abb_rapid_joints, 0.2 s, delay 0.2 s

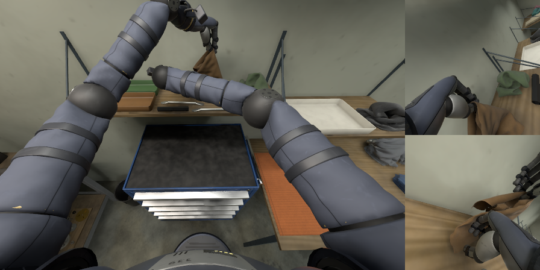R joints 91 -11 -90 53 30 -98 94, 699 34 1309, 33 -24 -91, 75 -53 40, 27, tips 15 26 124, 21 68 125, 4 68 125, -13 68 122, -28 70 109. L joints 90 9 -51 58 70 -63 -3, 715 -39 1472, 27 -28 -92, -65 66 -39, 0, tips 14 -41 125, 22 -52 126, 4 -51 126, -13 -47 121, -28 -49 109. Torso joints 938. Base. Head 0 49. Camera 129 0 1646, 66 0 -75, 0 -100 0
T_ROB_R: MoveAbsJ [91.0,-10.6,-90.2,52.7,30.4,-97.8,94.0], vmax, fine, tool0;
T_ROB_R: g_MoveTo 27.1;
T_ROB_R: Set_thumb [15.2,25.9,124.5];
T_ROB_R: Set_index [20.8,68.1,125.2];
T_ROB_R: Set_middle [4.0,67.9,125.1];
T_ROB_R: Set_ring [-12.6,68.2,121.9];
T_ROB_R: Set_little [-27.7,70.2,109.4];
T_ROB_L: MoveAbsJ [90.2,9.0,-51.0,58.5,69.9,-62.9,-2.6], vmax, fine, tool0;
T_ROB_L: g_MoveTo 0.0;
T_ROB_L: Set_thumb [14.0,-40.9,125.2];
T_ROB_L: Set_index [21.5,-52.2,126.2];
T_ROB_L: Set_middle [4.2,-51.4,125.7];
T_ROB_L: Set_ring [-12.8,-46.9,121.2];
T_ROB_L: Set_little [-27.9,-48.9,109.3];
Set_torso [937.5];
Set_base [0.0,0.0,0.0];
Set_head [0.1,48.6];

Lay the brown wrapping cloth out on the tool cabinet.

T_ROB_R: g_MoveTo 13.1;
T_ROB_R: Set_thumb [15.4,34.3,124.5];
T_ROB_R: Set_index [20.8,61.7,125.2];
T_ROB_R: Set_middle [4.0,59.8,125.2];
T_ROB_R: Set_ring [-12.6,58.3,122.0];
T_ROB_R: Set_little [-27.8,61.0,109.5];
T_ROB_L: Set_thumb [17.7,-66.1,114.6];
T_ROB_L: Set_index [19.5,-37.6,120.3];
T_ROB_L: Set_middle [4.6,-44.5,122.2];
T_ROB_L: Set_ring [-12.7,-47.6,121.1];
T_ROB_L: Set_little [-27.8,-48.8,109.3];
